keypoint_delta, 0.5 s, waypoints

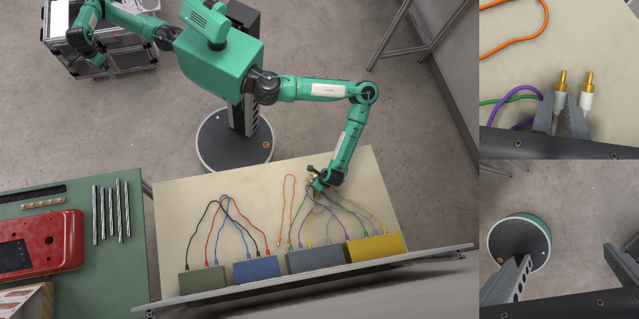R -643 1171 858, 0 100 0, -85 0 53, 110. L 322 1526 439, -23 96 18, 65 1 76, 15. Base. Camera 1546, -3 94 35, 100 3 0

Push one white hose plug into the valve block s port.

R500500500 L441385465465500461503500474 B500500500
